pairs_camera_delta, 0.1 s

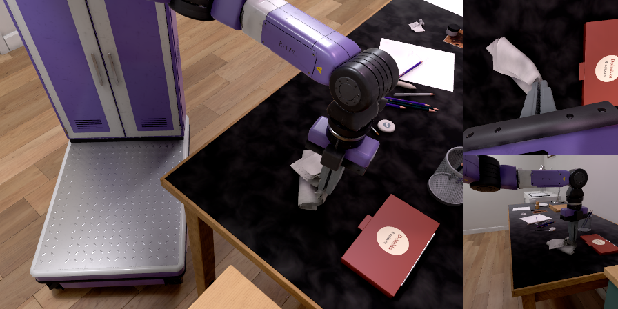R 189 59 761, -1 64 77, 82 45 -36, 4. Camera 1436, 1 -64 -77

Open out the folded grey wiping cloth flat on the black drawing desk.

position x=+6 y=+21 z=+17 rotation rx=-0.1 ry=+0.3 rz=-0.4 grip=-3
